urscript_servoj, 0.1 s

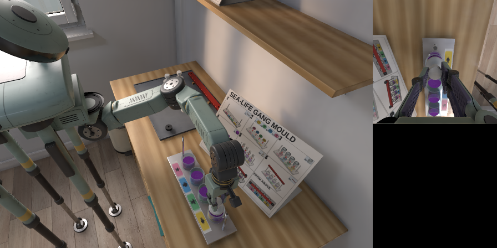R joints 14 111 85 80 70 98 -7, 537 -473 133, 0 0 -100, -100 -1 0, 28. Torso joints 616. Base. Camera 308 -755 853, 27 64 -72, 92 -40 -1
servoj([0.2482, 1.9402, 1.4907, 1.3900, 1.2197, 1.7086, -0.1215])
rq_move(195)
set_torso([0.616])
set_base([0.000, 0.000, 0.0000])

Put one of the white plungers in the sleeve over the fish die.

servoj([0.2475, 1.9390, 1.4917, 1.3915, 1.2205, 1.7071, -0.1217])
rq_move(207)
